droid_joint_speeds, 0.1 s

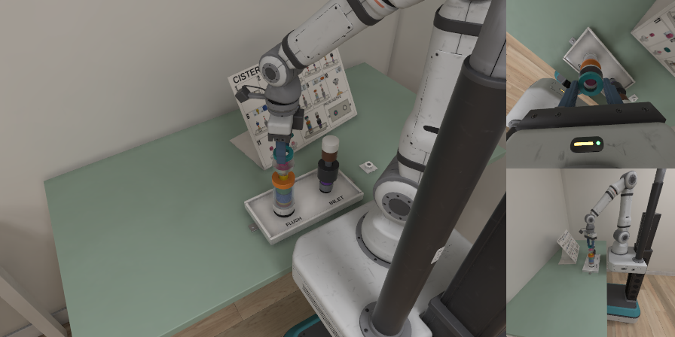R joints -24 -5 140 0 45 -26, 326 120 1035, 0 0 -100, 77 -64 0, 47. Torso joints 520. Base. Camera -236 453 1627, 65 -29 -70, -47 -88 -7

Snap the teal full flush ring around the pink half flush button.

[-0.02, 0.02, 0.05, 0.00, -0.07, 0.02, 0.66, 0.000, 0.000, 0.000, 0.00]
